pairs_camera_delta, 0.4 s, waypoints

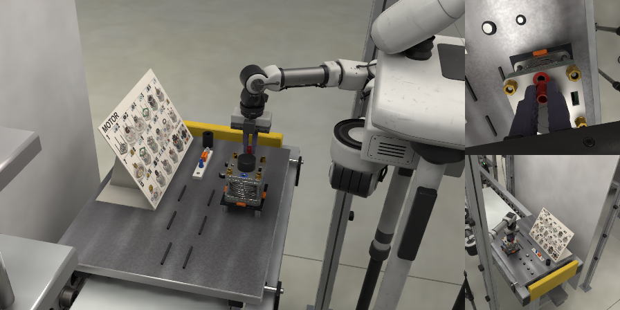R 51 -19 1449, -3 83 56, 98 14 -15, 12. Base. Camera 965, 3 -83 -56

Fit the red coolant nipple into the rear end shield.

position x=-1 y=+4 z=+3 rotation rx=+0.1 ry=-0.1 rz=+0.1 grip=-12
